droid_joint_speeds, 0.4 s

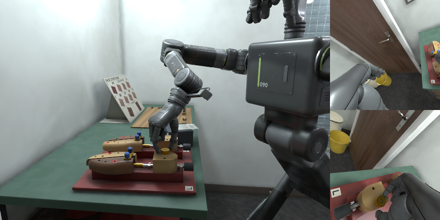R joints 101 21 -113 104 54 -60 86, 496 -9 102, 0 1 -100, 98 22 0, 20, tips 15 22 125, 16 71 125, 6 43 74, -10 40 66, -21 39 59. L joints 134 56 -80 117 98 -105 67, 358 225 445, 0 0 -100, -100 -10 0, 96, tips 15 12 123, 21 -106 124, 4 -106 125, -13 -107 122, -28 -104 102. Torso joints 300. Base. Camera 736 569 361, -38 -90 -22, -92 39 0

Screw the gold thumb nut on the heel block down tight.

[0.00, -0.03, 0.00, -0.02, 0.03, -0.02, -0.01, 0.79, 0.000, 0.000, 0.000, 0.000, 0.000, 0.000, 0.000, 0.000, 0.000, 0.000, 0.000, 0.000, 0.000, 0.000, 0.000, 0.00, 0.00, 0.00, 0.00, 0.00, 0.00, 0.00, 0.00, 0.000, 0.000, 0.000, 0.000, 0.000, 0.000, 0.000, 0.000, 0.000, 0.000, 0.000, 0.000, 0.000, 0.000, 0.000, 0.000, 0.000, 0.000, 0.000]
